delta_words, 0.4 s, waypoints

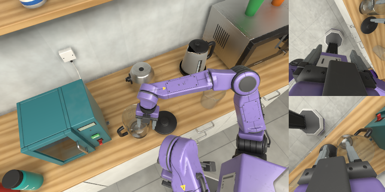R -32 783 288, -8 97 -23, -99 -5 15, 56. L 55 621 80, 0 100 0, 35 0 94, 94. Camera 1008, -5 87 49, 100 5 0

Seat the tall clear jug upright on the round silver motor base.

R right 14 up 1 away 53 ccw 5 L right 0
